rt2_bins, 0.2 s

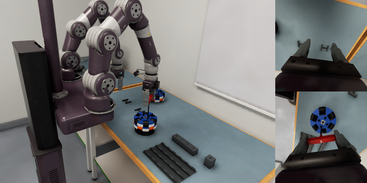R 360 -144 202, 0 0 -100, 86 51 0, 83. L 356 187 163, 0 0 -100, 1 100 0, 70. Base. Camera -246 -859 669, 54 73 -41, 81 -58 4

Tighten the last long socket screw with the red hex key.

0 128 128 128 128 129 220 56 128 128 128 128 128 128 66 128 128 128
